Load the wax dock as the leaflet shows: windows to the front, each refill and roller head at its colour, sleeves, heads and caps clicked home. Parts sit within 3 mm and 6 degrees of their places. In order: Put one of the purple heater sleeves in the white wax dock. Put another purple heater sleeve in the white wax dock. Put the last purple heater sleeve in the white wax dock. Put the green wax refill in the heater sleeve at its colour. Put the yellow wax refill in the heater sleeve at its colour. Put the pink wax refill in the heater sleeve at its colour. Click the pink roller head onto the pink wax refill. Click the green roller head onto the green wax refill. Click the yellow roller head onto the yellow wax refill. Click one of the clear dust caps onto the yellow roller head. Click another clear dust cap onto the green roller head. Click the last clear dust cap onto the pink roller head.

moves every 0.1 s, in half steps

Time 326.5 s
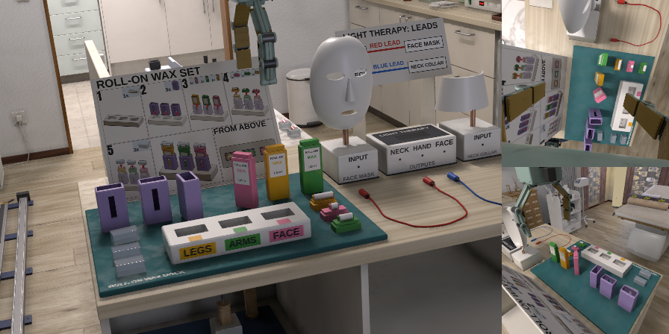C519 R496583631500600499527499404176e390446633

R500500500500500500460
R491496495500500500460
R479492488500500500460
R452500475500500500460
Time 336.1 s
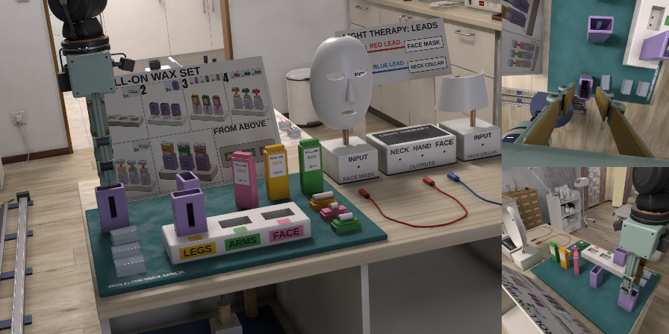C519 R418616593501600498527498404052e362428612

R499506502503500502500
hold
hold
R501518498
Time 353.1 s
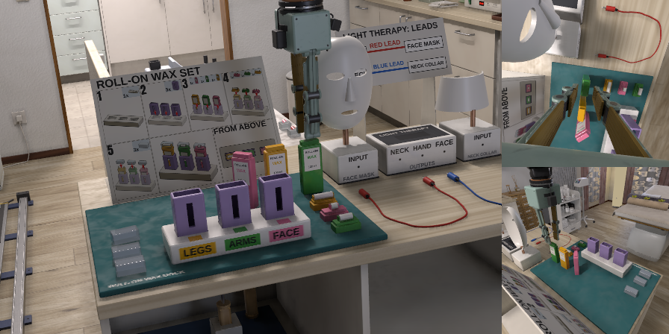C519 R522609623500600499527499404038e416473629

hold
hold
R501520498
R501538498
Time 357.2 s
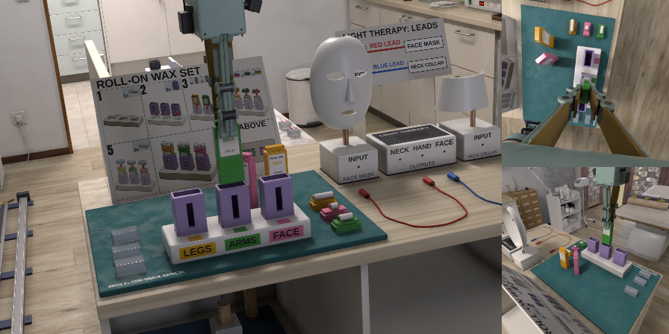C519 R481589567500600500526500404021e385446600

R499512502
R500516500
R500530500
R500544500
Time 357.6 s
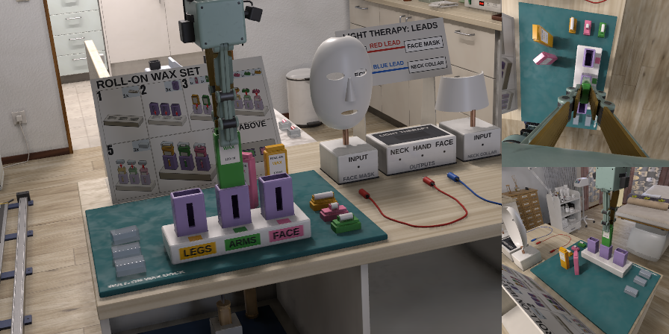C519 R481594567500600500526500404021e386447600

R500564500
R501574498
R501566498
R500548500
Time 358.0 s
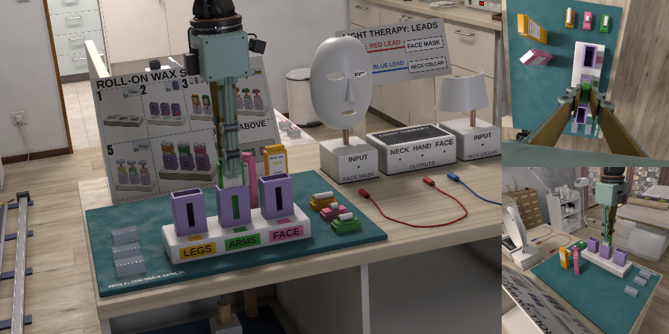C519 R482608566500600500526500404021e392453598

R499528502
R499518502
R500512500
R500506500
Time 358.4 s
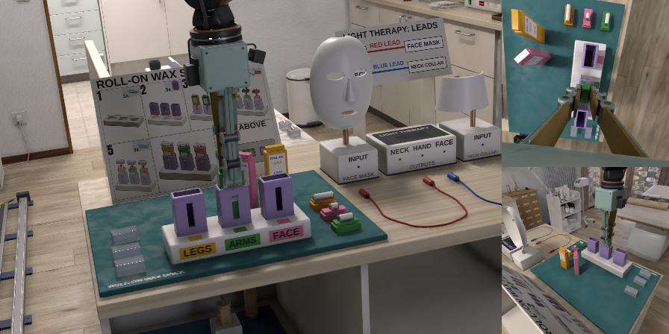C519 R482611567500600500526500404021e393454597

hold
hold
R500500500
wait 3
R500500500500500500517
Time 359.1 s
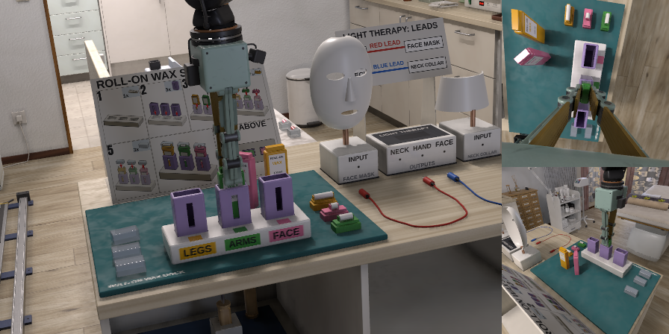C519 R482611567500600500526500404021e393454597

hold
hold
hold
hold
hold
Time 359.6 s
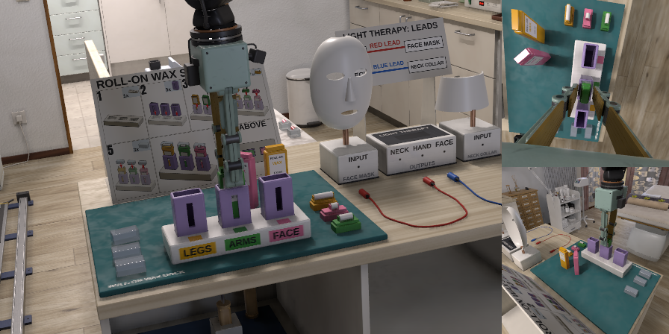C519 R482611567500600500526500404038e393454597

R500486500
R500470500
R500448500
R502436504
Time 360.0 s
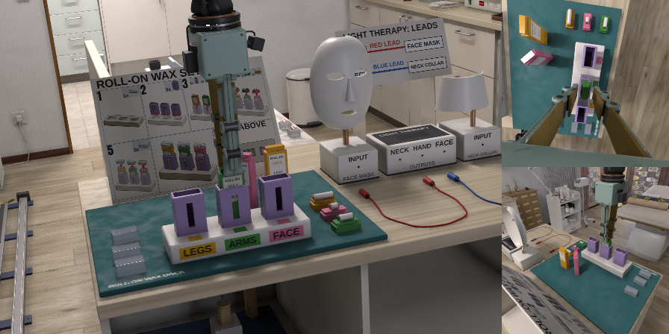C519 R482604567501600500526500404038e391452598

R510436527
R523448552
R536466578
R542478591
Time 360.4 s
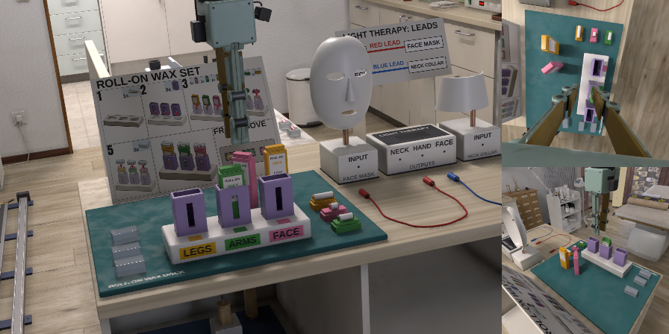C519 R486594576501600500526500404038e389448605

R543492598
R545502599500498500500
R543512598
R544518596
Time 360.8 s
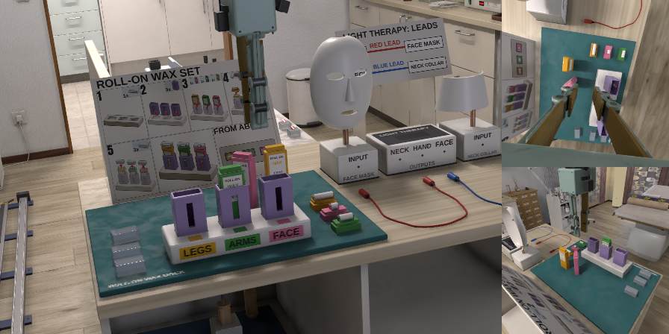C519 R496594599500600498527498404038e394451616

R541532593
R536542585
R529554567
R515558546
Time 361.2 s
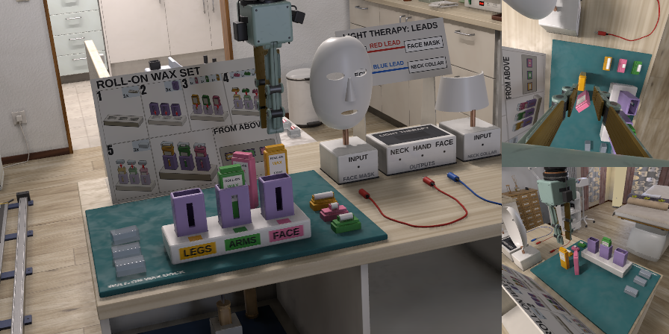C519 R502602614499600498527498404038e402457625

R505546524
R500530509
hold
R498504499
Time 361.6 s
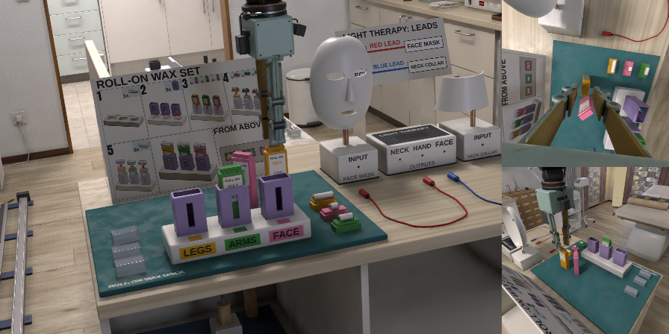C519 R503609617500600499527499404038e405460626

hold
hold
R500518500
R500536500
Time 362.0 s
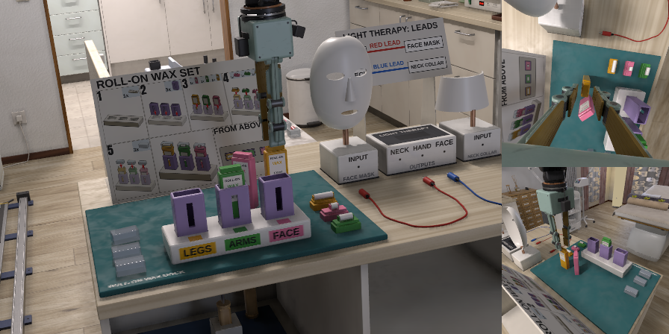C519 R503611617500600499527499404038e405460625

R502546501
R500540500
R500528500
R500518500500500500473
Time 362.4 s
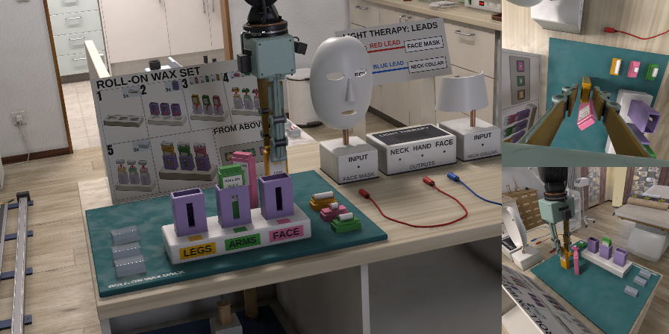C519 R503619617500600499527499404038e408464625

R500506500
R500502500
R498502499
hold
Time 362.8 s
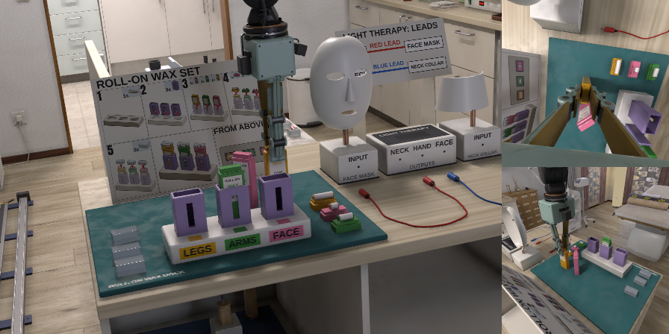C519 R503619617500600499527499404021e409464625

hold
hold
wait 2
R500484500
R503464499
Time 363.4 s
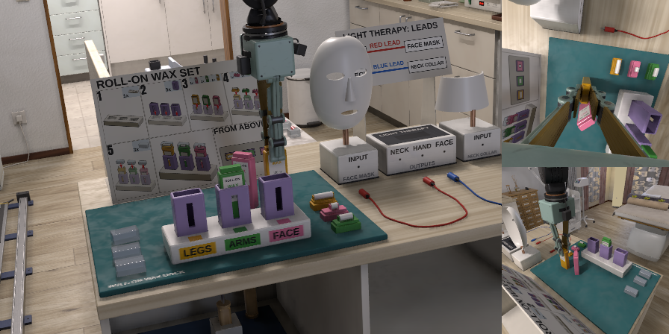C519 R503619617500600500527500404021e408464625

R502430501
R497406501
R491390495
R490388485
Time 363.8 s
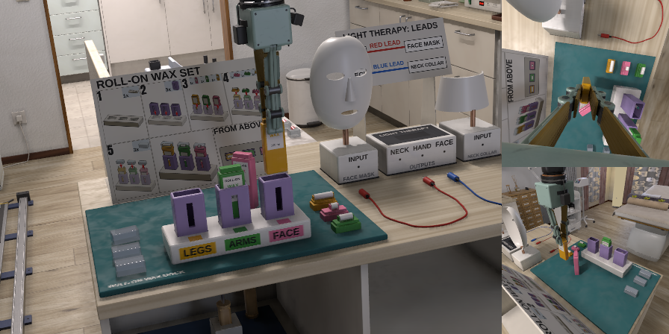C519 R503604617501600499527499404021e401456626

R477398471
R465406457
R453420441
R446434430
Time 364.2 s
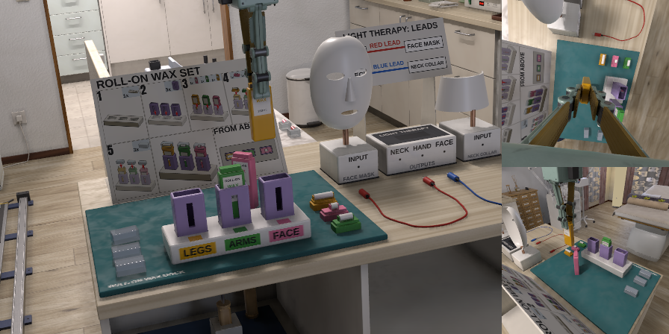C519 R497583610501600499527499404021e389445622

R440454420
R435466412
R433480408
R434488405
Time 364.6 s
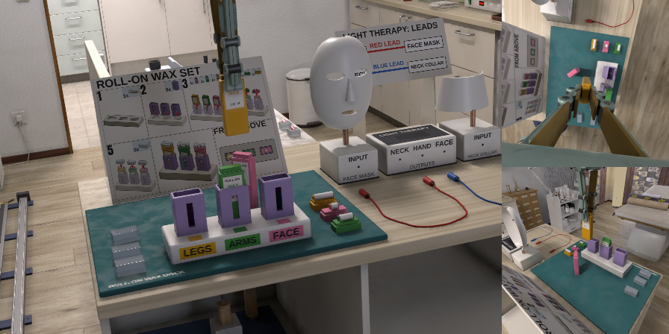C519 R483573591501600500527500404021e378438614

R434500405
R433514408498502503500
R433528411
R440542415
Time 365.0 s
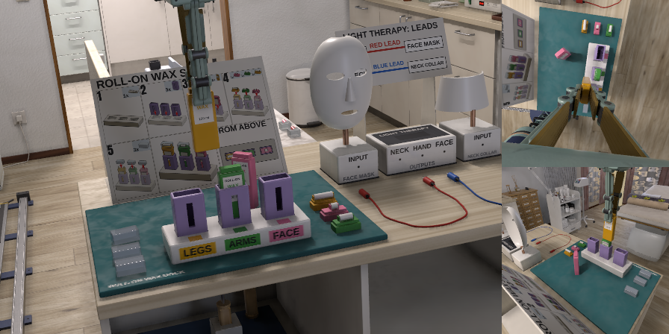C519 R471575575501600501527500404021e371435606

R454554432
R466558451
R481548473
R493534489
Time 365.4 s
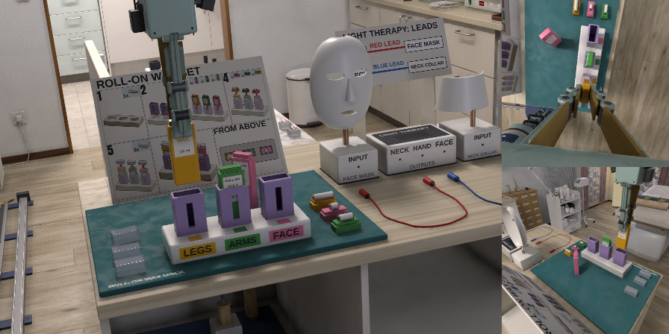C519 R462585562500600501526501404021e371437599

R499514497
hold
hold
hold
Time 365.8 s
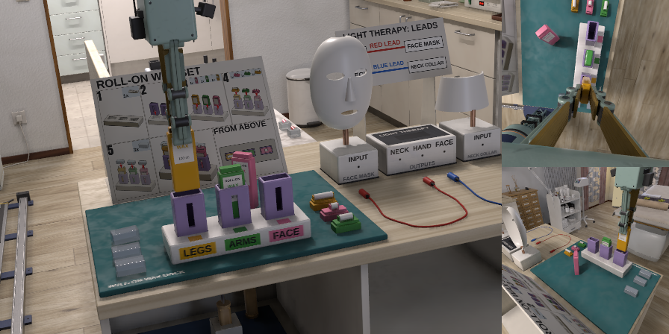C519 R461588561500600499526499404021e372437599

R497504501
R497508501
R498514499
R500518500
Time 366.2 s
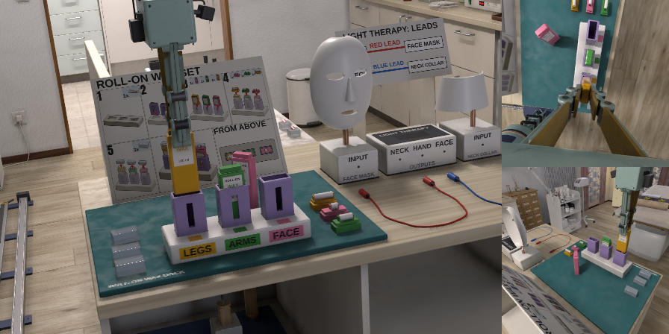C519 R461590561500600500526500404021e372438599

R500530500
R500544500
R498562499
R498570499
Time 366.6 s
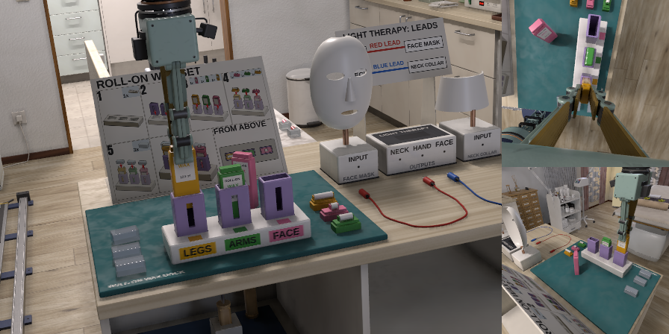C519 R461599561500600500526500404021e377441597

R500564500
R502548501
R500530500
R500518500
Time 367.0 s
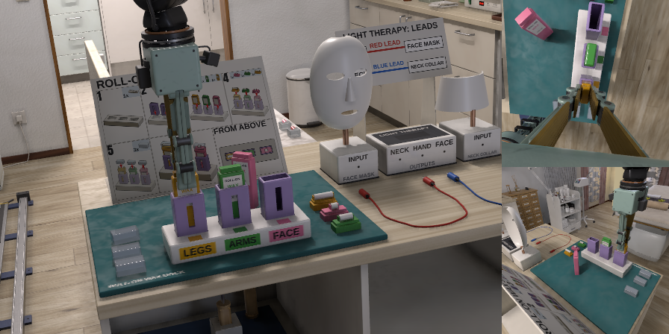C519 R461609561500600500526500404021e382445595

R500508500
R500504500
hold
R497502501
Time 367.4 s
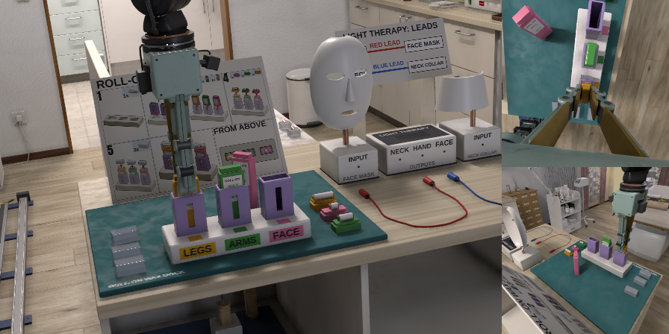C519 R461611561500600500526500404021e382446594

hold
hold
R501500498
hold
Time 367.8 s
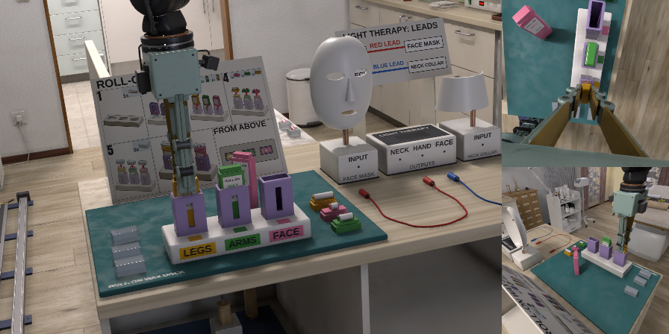C519 R461611561500600500526500404021e382446594

hold
hold
hold
hold
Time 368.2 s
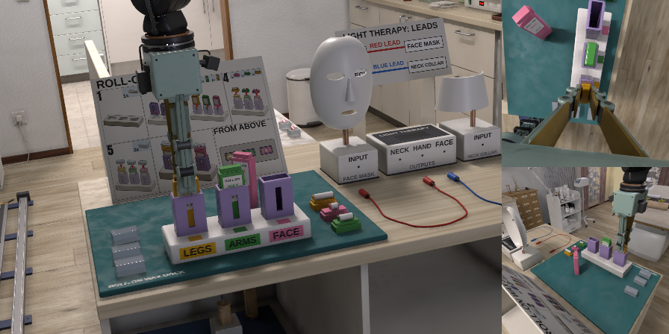C519 R461611561500600500526500404021e382446594

R500500500500500500517
hold
hold
hold
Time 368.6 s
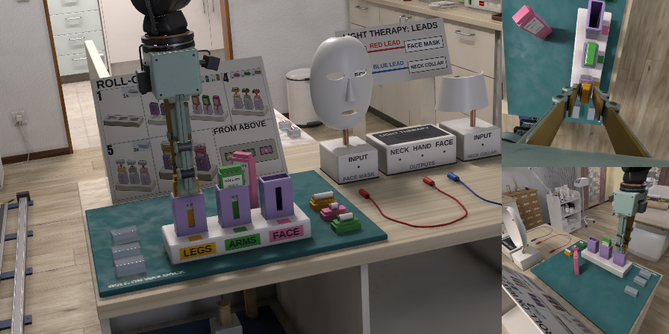C519 R461611561500600500526500404038e382446594

hold
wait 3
R502488501
R502472501
R500454500
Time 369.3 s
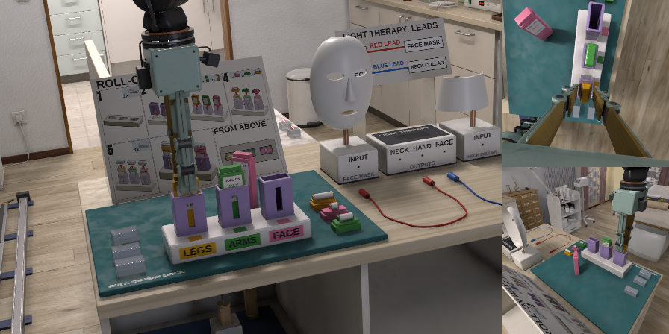C519 R461609561500600500526500404038e381445595

R503446502500502500500
R511448520500510500500
R524458546500522500500
R534470573500532500500
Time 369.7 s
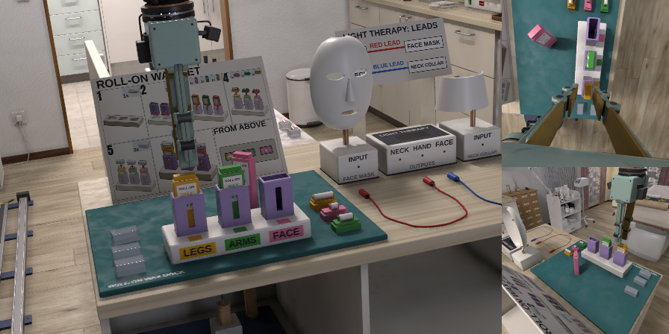C519 R463599563501600500522499402038e377440599

R544480588502540501500
R547488596502544501500
R549496595502544501500
R550506593500544500500
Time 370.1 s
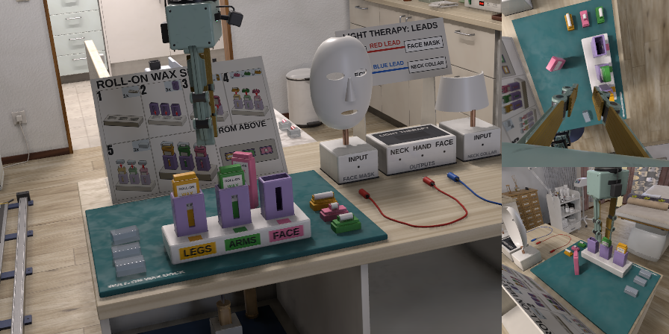C519 R473595584500600499488499401038e381441610

R553514593501544498500
R550526591503542499500
R546534581503540499500
R535546564503532499500
